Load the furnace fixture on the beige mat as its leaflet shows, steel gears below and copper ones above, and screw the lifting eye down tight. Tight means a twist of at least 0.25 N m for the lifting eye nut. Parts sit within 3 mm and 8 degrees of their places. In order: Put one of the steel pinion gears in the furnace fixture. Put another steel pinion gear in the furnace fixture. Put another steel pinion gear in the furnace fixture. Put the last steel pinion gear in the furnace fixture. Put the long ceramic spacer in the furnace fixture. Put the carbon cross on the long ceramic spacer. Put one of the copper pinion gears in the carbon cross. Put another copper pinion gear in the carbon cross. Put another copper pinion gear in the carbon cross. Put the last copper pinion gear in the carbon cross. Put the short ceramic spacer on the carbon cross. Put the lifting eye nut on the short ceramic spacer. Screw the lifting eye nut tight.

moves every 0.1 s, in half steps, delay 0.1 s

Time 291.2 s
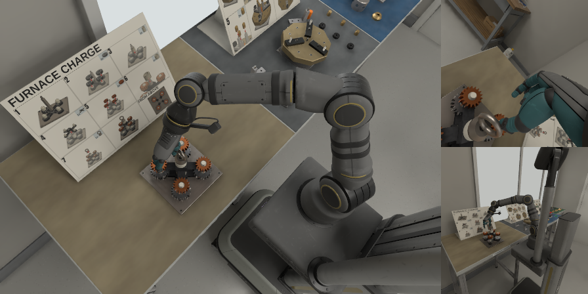C565 R486684322500600500438500421028t509511604i513567605m505536562e575621333

R517504522t502494500
R520502520t503494500
R522502516t504494500
R523500508t505496500
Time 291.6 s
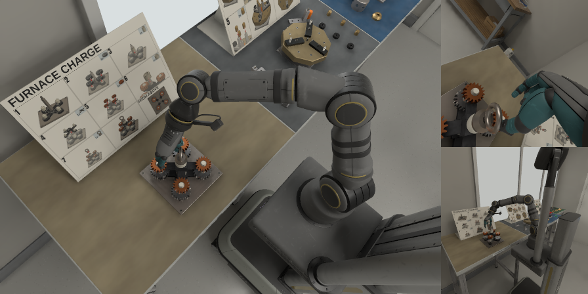C565 R488685325499600500439500421030t509509604i513567605m505536562e577620334

R524500501t505497500
R524500495t505499500
R521500492t506500501
R519500488
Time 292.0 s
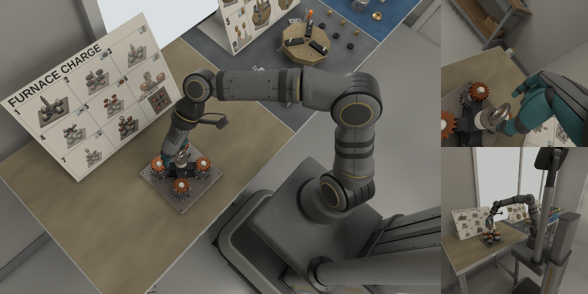C565 R491685325499600500439500421032t510507604i513567605m505536562e580619332

R514500482t506501501
R508500481t505503500
R502500480t505505500
R498500478
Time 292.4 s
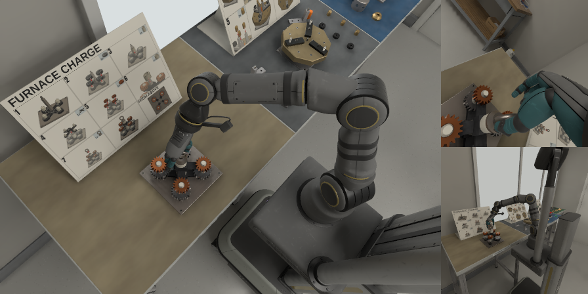C565 R493685323499600500439500421033t513506605i513567605m505536562e581618330

R492500481t504506500
R488500483t503507500
R485500488t502508499
R481498490t501509499
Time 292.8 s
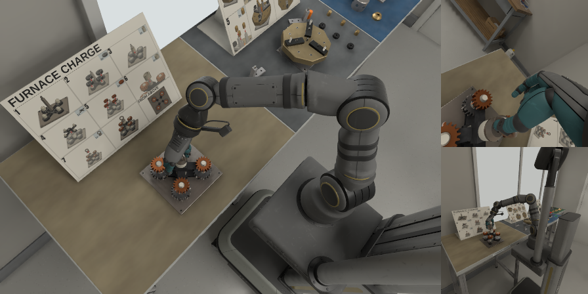C565 R492685321499600500439500421033t515506605i513567605m505536562e580618330

R479498496
R480498502t500509499
R481500508t498509499
R483500514t496509500
